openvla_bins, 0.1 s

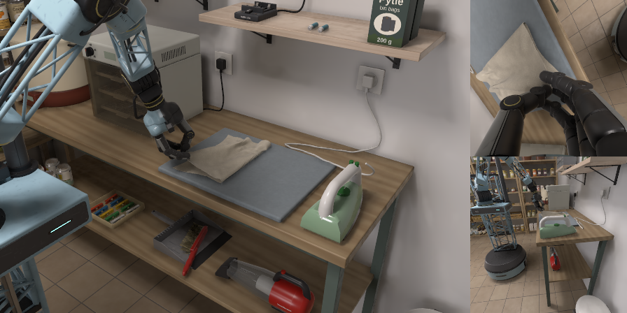R -166 -18 1405, 35 74 57, -88 48 -8, 0, tips 0 -5 174, 30 -8 173, 0 15 181, -30 -8 173. Camera 1631, 0 -87 -50

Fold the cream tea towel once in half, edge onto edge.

123 132 132 126 135 130 0 128 128 128 128 128 128 128 128 128 128 128 128
